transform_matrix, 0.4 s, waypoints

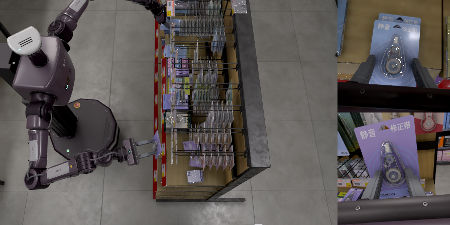R 613 -356 1216, 92 35 -18, 33 -94 -11, 40. L 622 550 908, 54 4 -84, 8 -100 0, 64. Base. Camera 689 -689 2490, -1 37 -93, 100 8 2
right matrix: 0.208 0.333 0.920 0.613 -0.043 -0.936 0.348 -0.356 0.977 -0.112 -0.180 1.216; gripper: 0.040
left matrix: 0.837 0.081 0.542 0.622 0.069 -0.997 0.043 0.550 0.543 0.002 -0.839 0.908; gripper: 0.064
base: 0.000 0.000 0.000

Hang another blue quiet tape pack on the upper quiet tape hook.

right matrix: 0.199 0.330 0.923 0.614 -0.047 -0.937 0.345 -0.356 0.979 -0.112 -0.171 1.216; gripper: 0.033
left matrix: 0.836 0.081 0.543 0.622 0.068 -0.997 0.043 0.549 0.544 0.001 -0.839 0.908; gripper: 0.033
